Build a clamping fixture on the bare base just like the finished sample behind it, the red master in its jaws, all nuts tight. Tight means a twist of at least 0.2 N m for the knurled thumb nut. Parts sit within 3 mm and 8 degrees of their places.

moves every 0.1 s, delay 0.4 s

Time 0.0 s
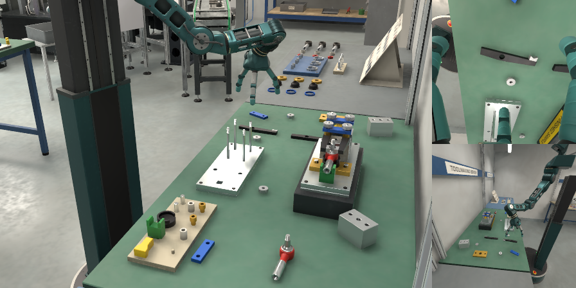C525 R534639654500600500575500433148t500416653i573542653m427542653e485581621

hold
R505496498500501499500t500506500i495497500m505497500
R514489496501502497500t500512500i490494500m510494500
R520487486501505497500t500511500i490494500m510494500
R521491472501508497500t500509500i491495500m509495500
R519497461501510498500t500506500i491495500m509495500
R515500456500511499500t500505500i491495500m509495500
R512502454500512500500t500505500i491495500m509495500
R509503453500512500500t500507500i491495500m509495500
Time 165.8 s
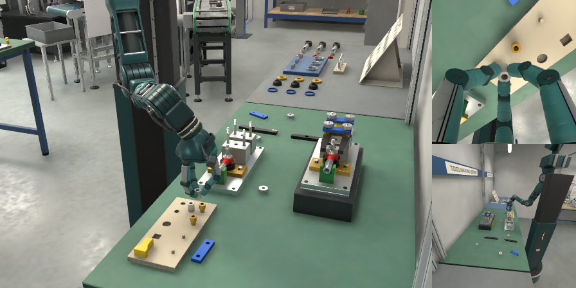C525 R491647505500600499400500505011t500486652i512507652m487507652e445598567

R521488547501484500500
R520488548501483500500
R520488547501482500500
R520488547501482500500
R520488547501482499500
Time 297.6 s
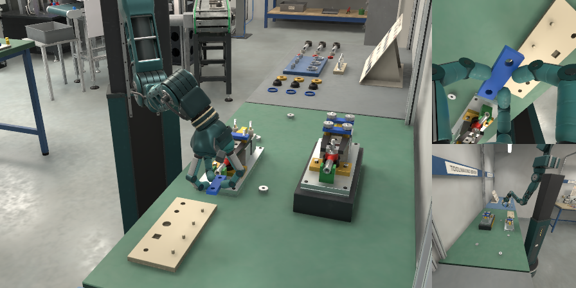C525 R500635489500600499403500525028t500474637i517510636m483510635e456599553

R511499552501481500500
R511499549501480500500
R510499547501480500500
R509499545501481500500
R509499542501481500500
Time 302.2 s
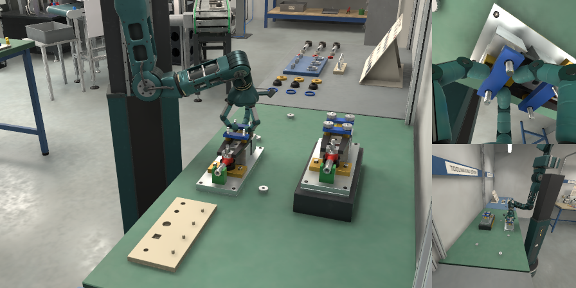C525 R519648593497600499467498406031t500471637i519511635m482511635e451603576

R500489500
R500484500
R500482500
R500486500
hold
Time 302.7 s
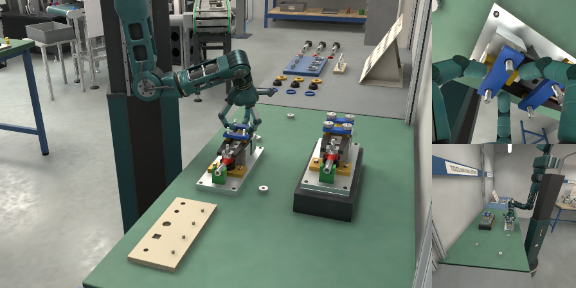C525 R519646593497600499467498406044t500469637i526515636m474515636e451603576

hold
R500500500
hold
Rt500498502i502501503m498501503
Rt500487510i512507511m488507511
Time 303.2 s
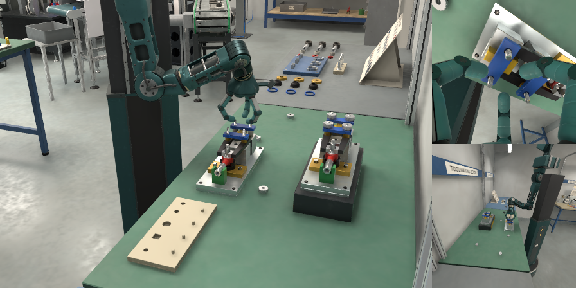C525 R519641593497600499467498406044t500469637i526515636m474515636e452603576

Rt500471515i529517517m472516517
Rt500455513i538522513m463522513
Rt500466506i533519505m467519505
Rt500476499i520512499m479512499
Rt500490498
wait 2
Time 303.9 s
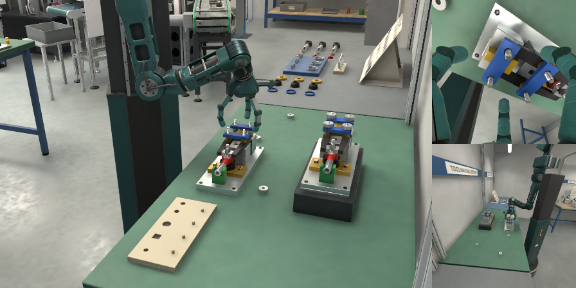C525 R519641593497600499467498406131t500426654i564537654m436537654e453603576

hold
R500486499501500495500t500511500i495497500m505497500
R500472499502500488500t500514500i491495500m510494500
R501462497504499478500i490494500m510494500
R501460495505498470500t500507500i491495500m510494500
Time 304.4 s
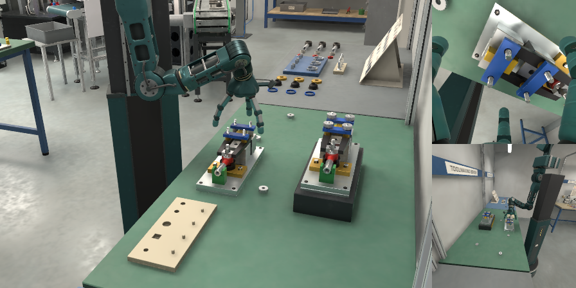C525 R519641593497600499467498406148t500416652i573542653m427542652e453603576

R503467493503494465500t500505500i491495500m510494500
R507479491499490464500t500505500i491495500m510494500
R515490486491485468500t500505500i491495500m510494500
R523497481483482474500t500506500i491495500m510494500
R527501479477480481500t500507500i491495500m510494500
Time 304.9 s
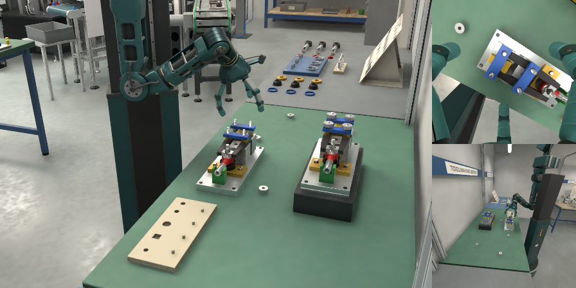C525 R522623591539592507475518405119t500432653i559534653m442534653e436603577

R527501478472479486500t500508500i490494500m510494500
R525500478469478490500t500508500i490494500m510494500
R522500479468479493500t500508500i490494500m510494500
R519500480468480495500t500508500i490494500m511494500
R518500481467481497500t500511500i489494500m511494500
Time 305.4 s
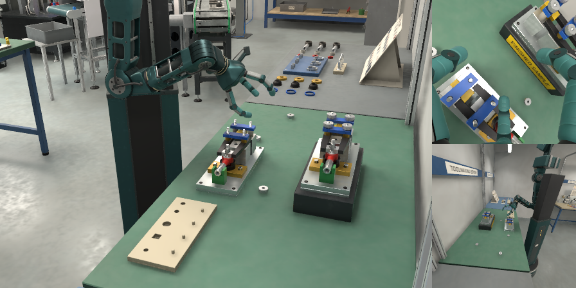C525 R534620581574568503514490402090t500442652i545526653m457525653e435603579

R518500480467481499500t500512500i489494500m511494500
R517500479467481501500t500512500i490494500m505497500
R515500477467482503500t500512500i495497500m504498500
R512499477466482504500t500512500i496498500
R508499475466483505500t500502499i495497498m505497498
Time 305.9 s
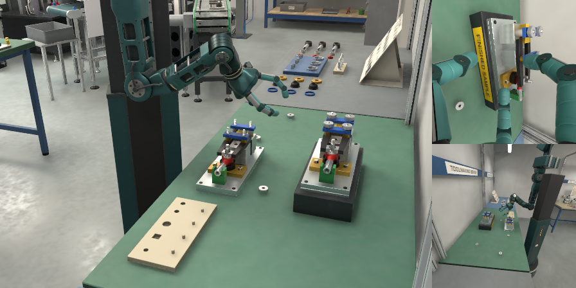C525 R545619570580559495544435437056t500457653i530517653m473516653e449603575

R503499474466483506500t500504498i491495496m509495496
R495500475466483507500t500501500i499500500m501500500
R487500476467483509500t500505499i497498499m503498499
R480499478467483510500t500508499i494496498m506497498
R476500479468483512500t500500501i503502501m497502501
